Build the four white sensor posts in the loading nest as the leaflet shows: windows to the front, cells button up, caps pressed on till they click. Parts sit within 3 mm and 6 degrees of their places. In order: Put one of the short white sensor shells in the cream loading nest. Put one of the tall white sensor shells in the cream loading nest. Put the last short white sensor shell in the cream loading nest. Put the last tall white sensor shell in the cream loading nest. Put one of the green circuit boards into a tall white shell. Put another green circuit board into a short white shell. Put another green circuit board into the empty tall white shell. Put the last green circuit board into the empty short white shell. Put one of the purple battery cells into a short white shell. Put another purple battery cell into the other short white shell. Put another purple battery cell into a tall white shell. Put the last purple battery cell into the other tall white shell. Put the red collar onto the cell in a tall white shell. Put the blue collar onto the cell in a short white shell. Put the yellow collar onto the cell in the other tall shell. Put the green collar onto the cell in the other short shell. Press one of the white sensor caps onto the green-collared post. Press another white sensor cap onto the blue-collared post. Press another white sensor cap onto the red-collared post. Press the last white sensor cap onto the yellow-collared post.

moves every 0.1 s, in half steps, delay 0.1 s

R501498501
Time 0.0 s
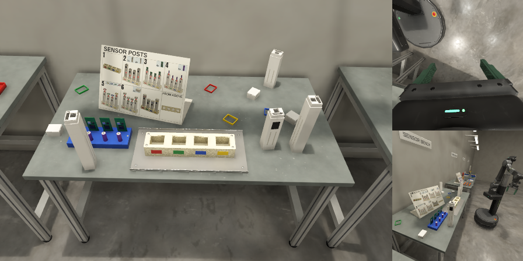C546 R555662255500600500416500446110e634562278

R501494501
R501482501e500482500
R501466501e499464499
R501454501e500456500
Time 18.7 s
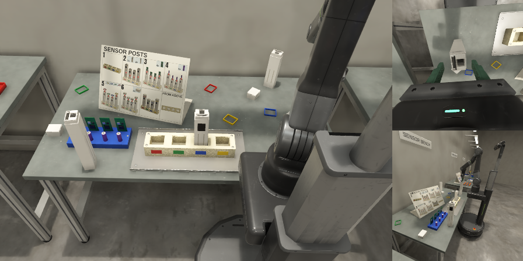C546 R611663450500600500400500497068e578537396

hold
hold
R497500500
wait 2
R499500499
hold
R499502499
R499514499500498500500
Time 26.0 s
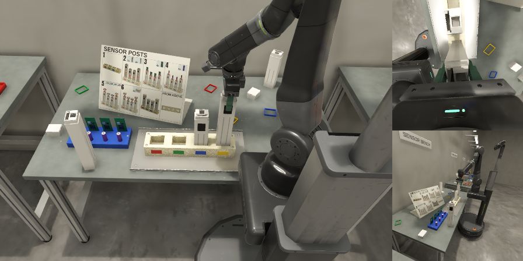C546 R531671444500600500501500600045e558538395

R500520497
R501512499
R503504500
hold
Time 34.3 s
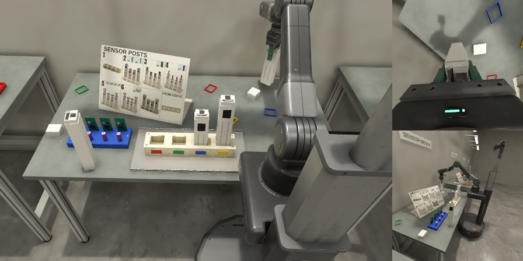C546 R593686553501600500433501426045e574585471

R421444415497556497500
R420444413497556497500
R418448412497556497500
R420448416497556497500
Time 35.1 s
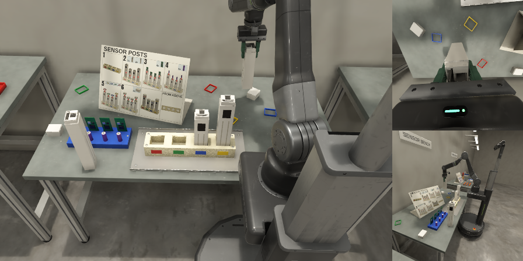C546 R556663516505600496400505503045e557555440

R418450412497556500500
R415448412496556499500
R414448411494556500500
R417450411496556501500
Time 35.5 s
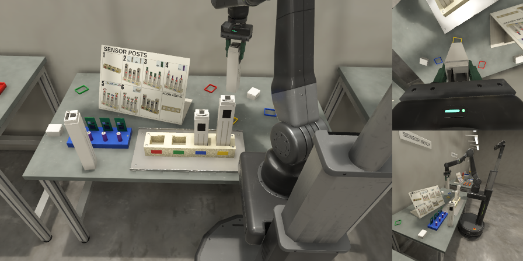C546 R538653497504600492411507545045e553547424

R420450411497556500500
R417452411494556500500
R412454412496556501500
R410458412496556501500
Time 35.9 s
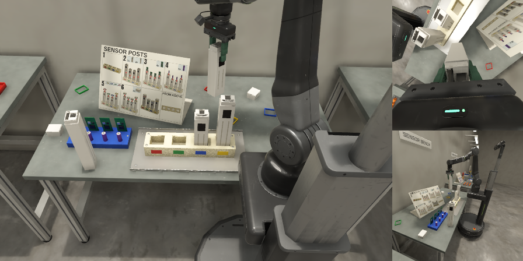C546 R519642477500599488438509578045e553541409

R414462411494556503500
R421476418494554503500
R430492429497548503500
R445512447497536503500
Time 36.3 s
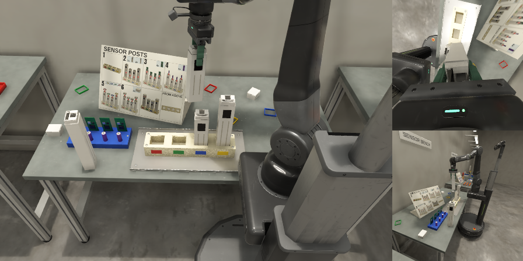C546 R500635458494599487476511596045e554539398

R461528465497524503500
R477558481499514501500
R491586489500508500500
R497610492500504500500
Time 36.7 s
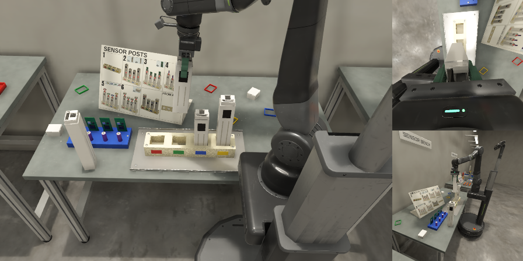C546 R491643450490599488496512599045e551539397

R497618492
R497606494500502500500
R499586496
R501560496
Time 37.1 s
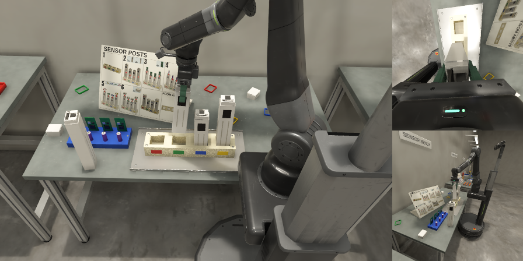C546 R490668448490599488499512599045e539544405

R501538499
R501522499
R501512499
R501504499
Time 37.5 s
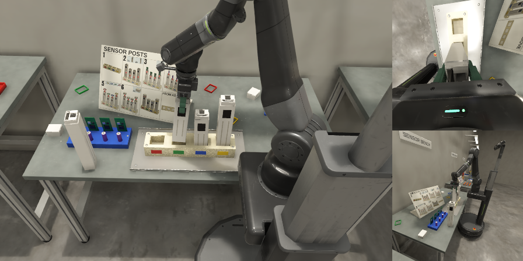C546 R489678448490599488499512599045e532548409

hold
hold
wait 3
R503498500499502501500
R504498501
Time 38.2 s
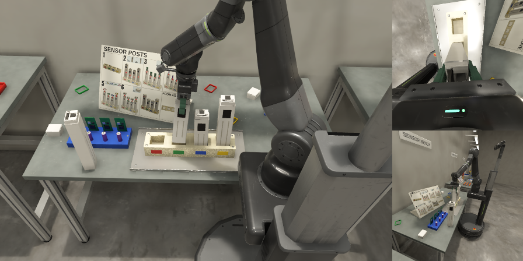C546 R489679448490599488499512599045e532548409

hold
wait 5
R503500500
R501504501503500500500
R500508503
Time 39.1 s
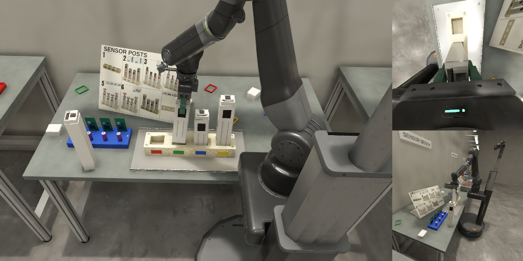C546 R490679448490599488500512599045e532548410

R500508500
R500510500
R503510500
R503506500
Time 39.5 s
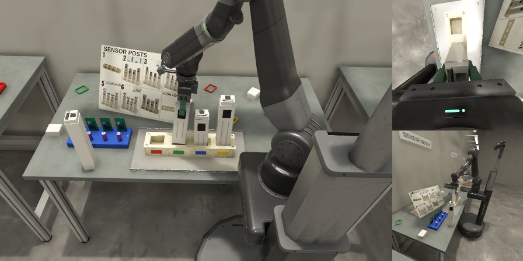C546 R489681448490599489500511599045e530549411

hold
hold
hold
R507498504
R510498507
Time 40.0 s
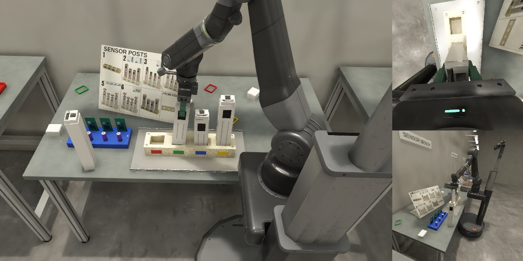C546 R489683449490599489500511599045e529550411

R501500499507500496500
R491502489515500487500
R484506482520500483500
R486512480520500486500
